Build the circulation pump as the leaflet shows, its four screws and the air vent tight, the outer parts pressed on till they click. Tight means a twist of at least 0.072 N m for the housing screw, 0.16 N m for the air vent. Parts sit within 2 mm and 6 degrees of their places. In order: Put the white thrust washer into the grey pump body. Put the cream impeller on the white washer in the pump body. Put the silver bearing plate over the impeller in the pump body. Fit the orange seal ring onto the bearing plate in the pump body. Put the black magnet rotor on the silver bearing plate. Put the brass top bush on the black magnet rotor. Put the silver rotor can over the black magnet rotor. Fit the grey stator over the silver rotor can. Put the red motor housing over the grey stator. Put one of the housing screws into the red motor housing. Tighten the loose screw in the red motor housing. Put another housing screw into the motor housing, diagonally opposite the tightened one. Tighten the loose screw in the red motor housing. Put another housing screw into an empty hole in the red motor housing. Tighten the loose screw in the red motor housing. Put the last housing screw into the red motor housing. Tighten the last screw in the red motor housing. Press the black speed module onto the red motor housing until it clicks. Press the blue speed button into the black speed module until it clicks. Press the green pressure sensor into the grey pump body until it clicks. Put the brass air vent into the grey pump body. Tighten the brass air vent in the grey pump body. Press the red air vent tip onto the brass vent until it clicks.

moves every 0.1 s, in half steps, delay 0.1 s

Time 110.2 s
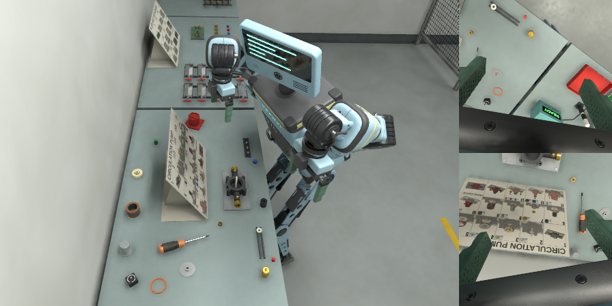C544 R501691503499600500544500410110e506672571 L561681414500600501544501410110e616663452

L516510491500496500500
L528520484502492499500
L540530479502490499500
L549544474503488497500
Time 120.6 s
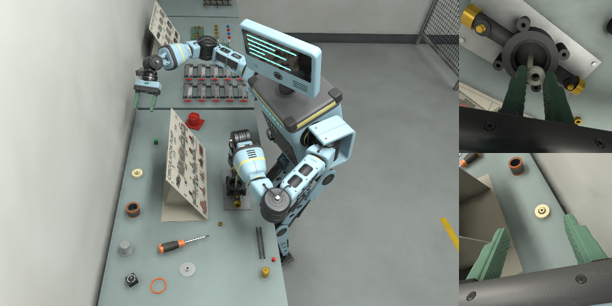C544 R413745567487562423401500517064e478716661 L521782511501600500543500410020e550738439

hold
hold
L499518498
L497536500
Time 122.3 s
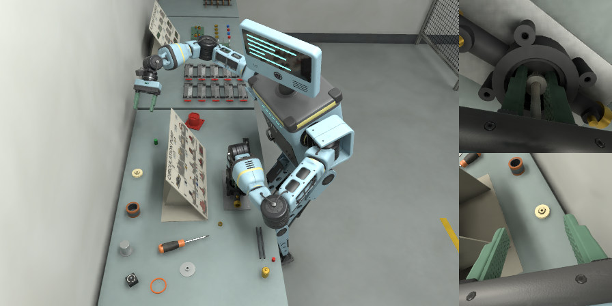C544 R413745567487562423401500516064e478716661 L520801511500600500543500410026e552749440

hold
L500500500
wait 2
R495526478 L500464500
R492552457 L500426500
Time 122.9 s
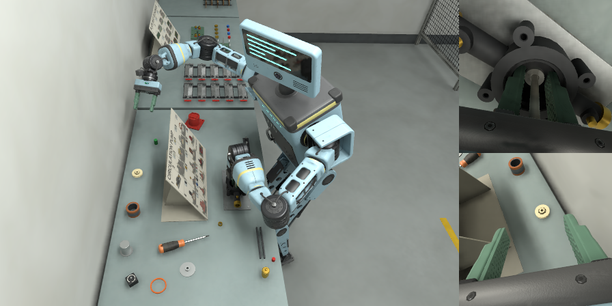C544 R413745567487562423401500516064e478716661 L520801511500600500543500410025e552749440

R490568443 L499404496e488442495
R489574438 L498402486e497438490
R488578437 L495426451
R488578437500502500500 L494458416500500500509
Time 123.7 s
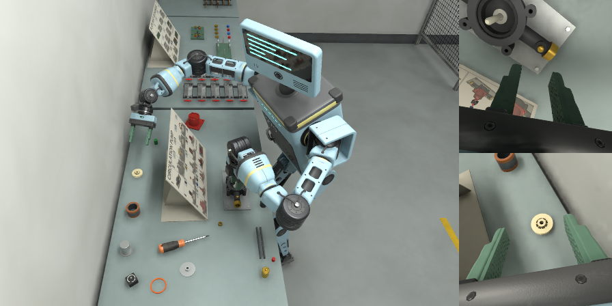C544 R409776541487562423401500517064e468727640 L518776489499600500543501410034e565734429

R489576444 L493500397
R491572450 L493506403
R493562461 L495512420
R495548473 L497516442
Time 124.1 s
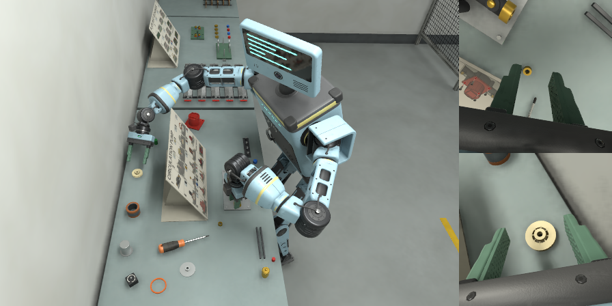C544 R407793529487562423401500517064e466738626 L517776467500600501543501410034e580734423

R497526487 L498512470
hold
L500500500
hold
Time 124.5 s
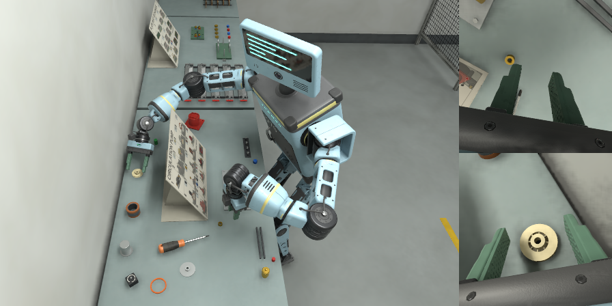C544 R406800525487562423401500517064e466743620 L516778459500600500543500410034e584735422

R500502500
R501510502
R503518503500500500491
R503522503
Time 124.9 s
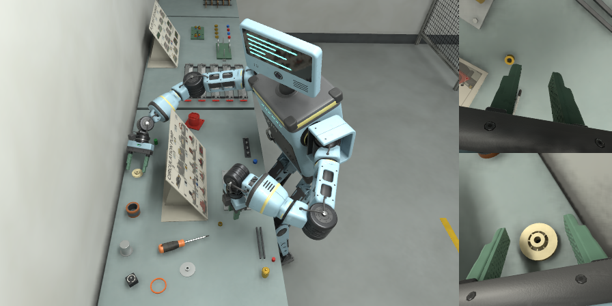C544 R406800526487562423401500517064e466743620 L516778459500600500543500410034e584735422

R500522500
R500516500
hold
R500502500
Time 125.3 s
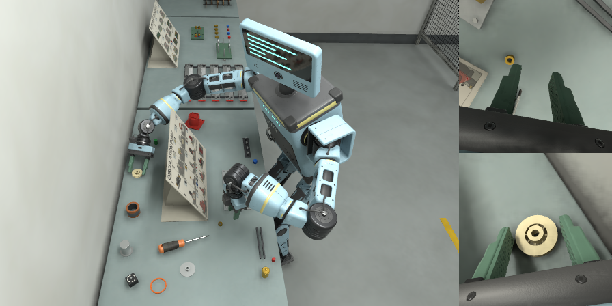C544 R407805526487562423401500517055e467746620 L516778459500600500543500410034e584735422

R500502500500500500482
hold
hold
hold
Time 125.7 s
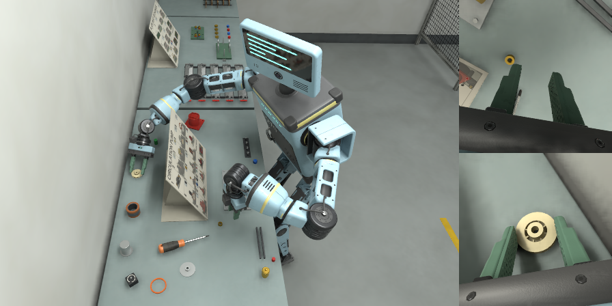C544 R407805526487562423401500517043e467746620 L516778459500600500543500410034e584735422

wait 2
R505470506500490500500
R513440518500480500500
R524432546500472500500
R537448574500466500500
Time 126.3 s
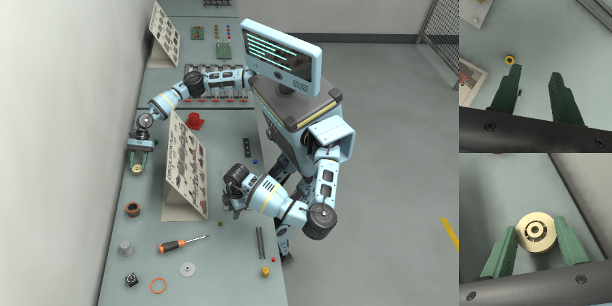C544 R408797529494562422400500507043e466743622 L516778459500600500543500410034e584735422

R540462590500462500500e508482567
R543474593500460500500e510486560
R544484594499460498500e513492555 Le498492501
R545492598499462498500
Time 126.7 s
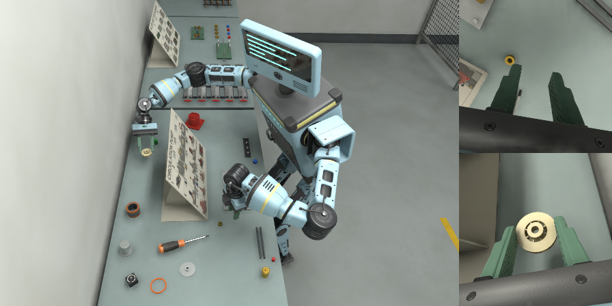C544 R417789548516562423402499479043e468739636 L516778459500600500543500410034e584735422

R545500598500462500500
R545512598500462500500
R544522597502462499500
R541530597502462499500
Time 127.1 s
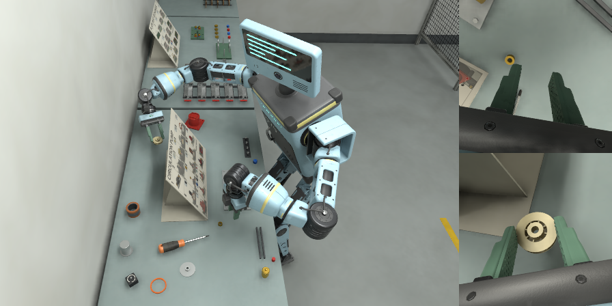C544 R427790570536562431412499453043e471739647 L516778459500600500543500410034e584734422

R539536591500462500500
R535540583500466500500
R528540563502472499500
R519536544502478499500
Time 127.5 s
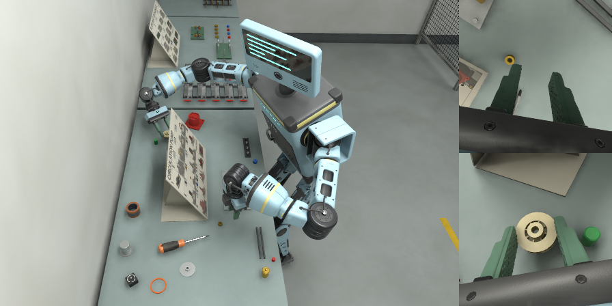C544 R435798589553562442427499432043e473742651 L516778459500600500543500410034e584734422

R511522522500486500500
hold
hold
hold
R500508500
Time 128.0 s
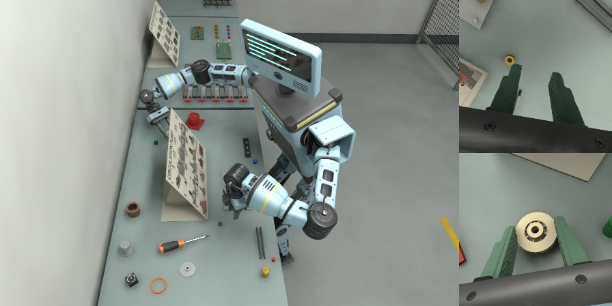C544 R437802593558562447433500426043e473744650 L516778459500600500543500410034e584734422

R500516500
R500518500
R497516500
hold
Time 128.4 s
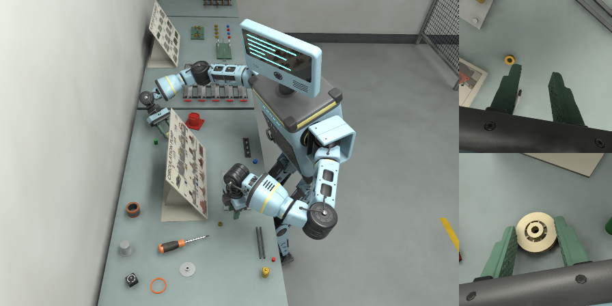C544 R437804593558562447433500426043e473745649 L516778459500600500543500410034e584734422

R500506500
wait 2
R500504500
R500502500
hold
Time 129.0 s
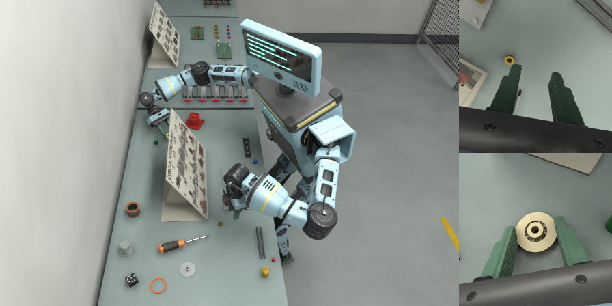C544 R437805593558562447433500426043e473745649 L516778459500600500543500410034e584734422

R500502500500500500519
hold
hold
hold
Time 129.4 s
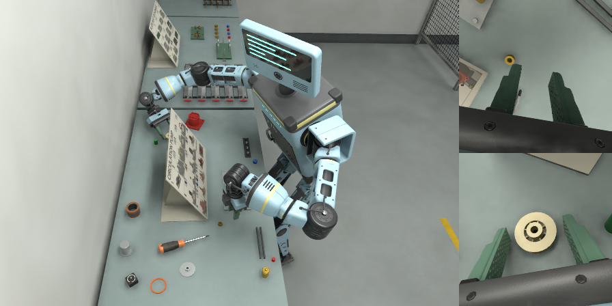C544 R436805593558562447433500426062e473745648 L516778459500600500543500410034e584734422

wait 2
R503492503510488512500e497474505
R502486506522476526500
R501480504523472533500
R501480504523472533500
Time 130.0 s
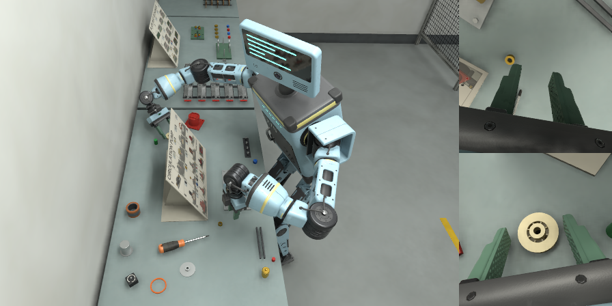C544 R437804593557568454438500422062e472741650 L516778459500600500543500410034e584734422

R500480503520472533500
R498480501519472534472
R500480500516472537500
R502480499513472536500
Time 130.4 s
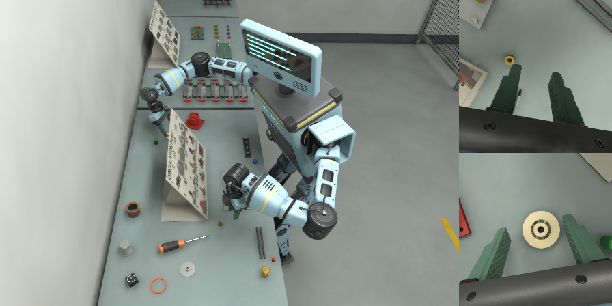C544 R437799594542589481458500409062e473733652 L516778459500600500543500410034e584734422

R500486497513472536500
R499494496510470536500
R497508497509470538500
R494518500504474536500
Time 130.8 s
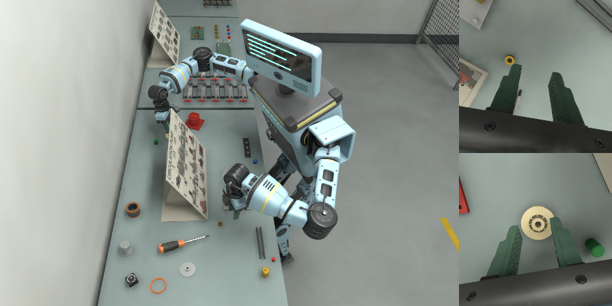C544 R437796594520598495477500403034e474729656 L516778459500600500543500410034e584734422

R496514501503484521500
R498506501
hold
hold
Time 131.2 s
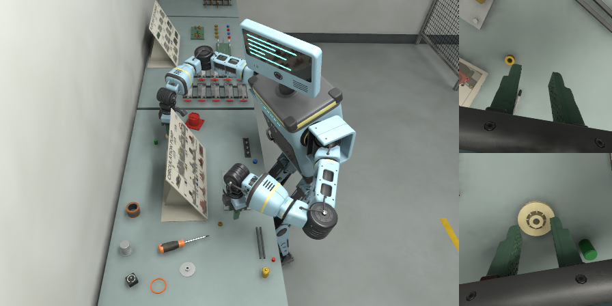C544 R436798594500600500493500400034e476729659 L516778459500600500543500410034e584734422

R500510500
R497522500500500500491
R497526500e496502493
R500524500
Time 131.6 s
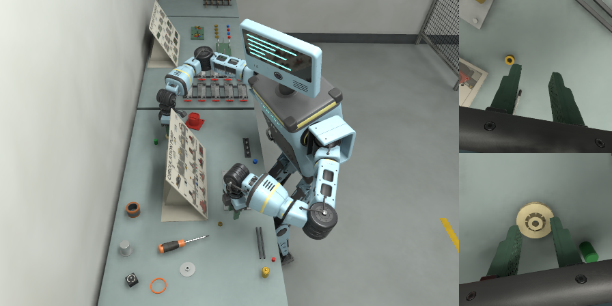C544 R436801593500600500493500400034e476730658 L516778459500600500543500410034e584734422

R500514500
hold
hold
R500500500500500500484
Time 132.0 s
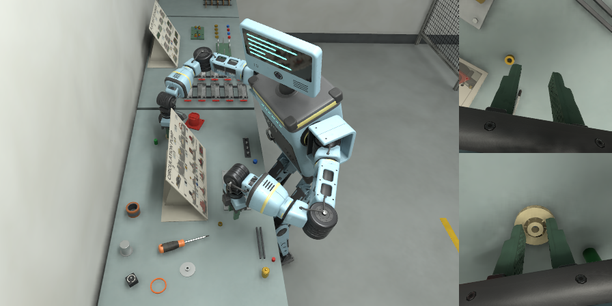C544 R436804593500600500493500400025e475730657 L516778459500600500543500410034e584734422

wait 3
R500500500500500500493
hold
hold
R513468500
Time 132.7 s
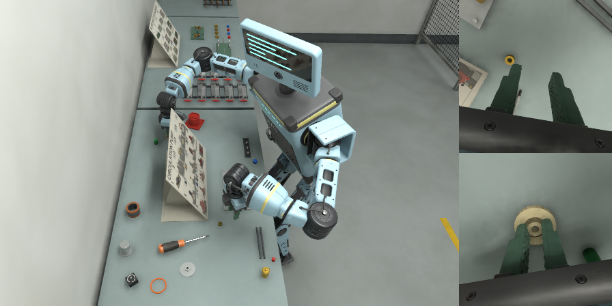C544 R435804593500600500493500400016e475730657 L516778459500600500543500410034e584734422

R528436499
R555428500
R580438497500500500500
R591446498
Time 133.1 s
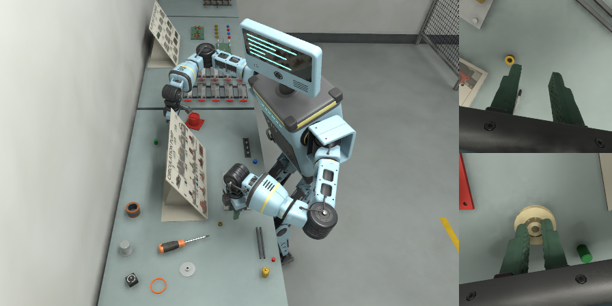C544 R444792593500600500493500400016e478726662 L516778459500600500543500410034e584734422

R592450497
R589450484e508480509
R583452465e492474488
R572454443
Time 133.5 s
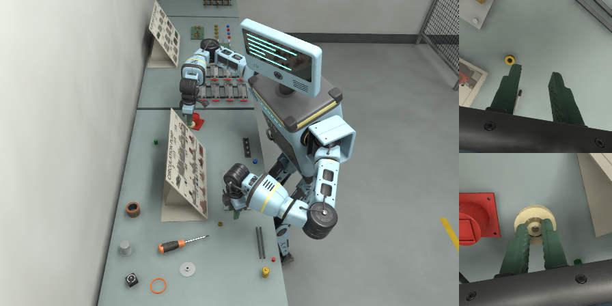C544 R464780591499600499492499400016e482723667 L516778459500600500543500410034e584734422

R561456427
R556462418
R555468413
R556472412e465468404
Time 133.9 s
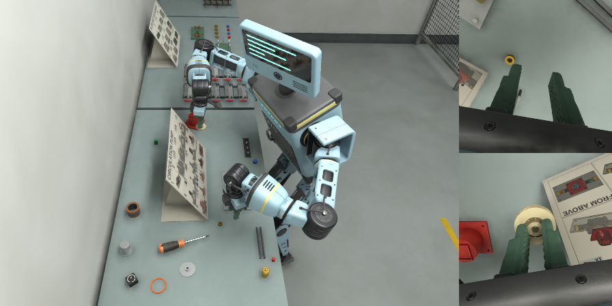C544 R476772577500600500492500400016e474717655 L516778459500600500543500410034e584734422

R556478412e472464400
R558484411
R559492412
R558498411
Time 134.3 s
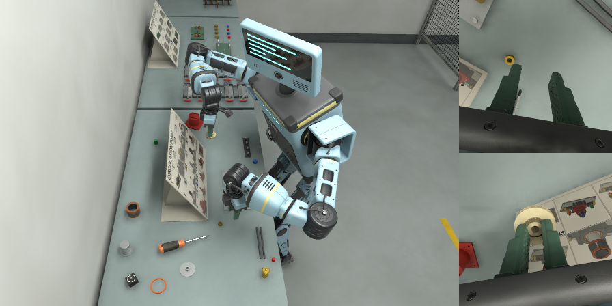C544 R491767555500600500492500400016e468710632 L516778459500600500543500410034e584734422

R558502411e500486387
R558510411e507488391
R558516414
R556522415
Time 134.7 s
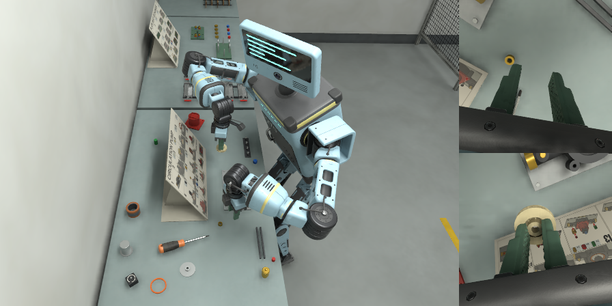C544 R504768536500600500492500400016e467708607 L516778459500600500543500410034e584734422

R554526416
R551532422
R546536428
R535536443e527514437
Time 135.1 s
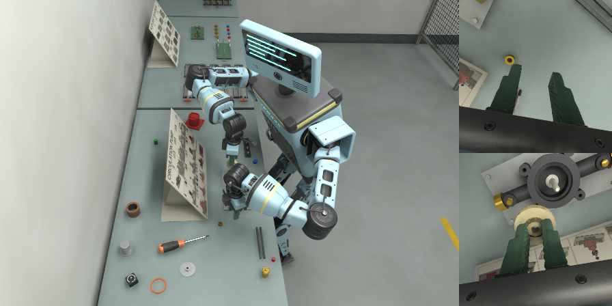C544 R516775518500600500492500400016e473711585 L516778459500600500543500410034e584734422

R524532461
R510518481
hold
hold
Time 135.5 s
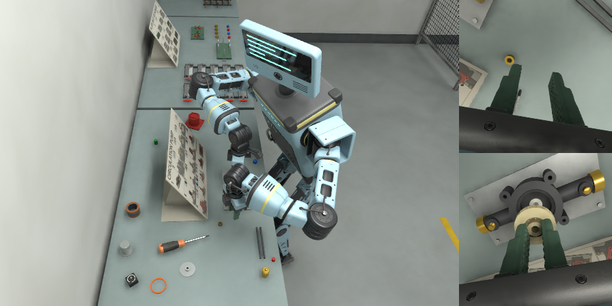C544 R520780511500600500492500400016e477713575 L516778459500600500543500410034e584734422

R501500502
L500500500
R499504498
R497510497
